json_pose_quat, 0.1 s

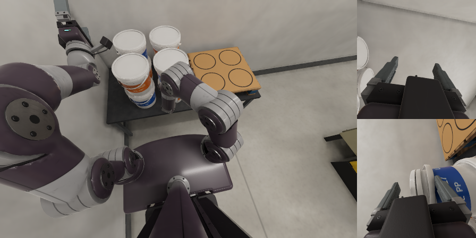R 513 -135 351, 86 -52 5, 7 3 -100, 94. L 527 238 675, 96 10 24, -24 -10 97, 94. Base. Camera -1 -11 900, 39 -8 -92, -19 -98 0
{"right": {"position": [0.513, -0.135, 0.351], "rotation": [0.375, -0.320, 0.610, -0.620], "gripper": 0.094}, "left": {"position": [0.527, 0.238, 0.675], "rotation": [0.508, 0.429, 0.440, 0.604], "gripper": 0.094}, "base": [0.000, 0.000, 0.000]}

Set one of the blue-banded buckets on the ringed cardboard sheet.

{"right": {"position": [0.518, -0.148, 0.367], "rotation": [0.346, -0.350, 0.615, -0.616]}}
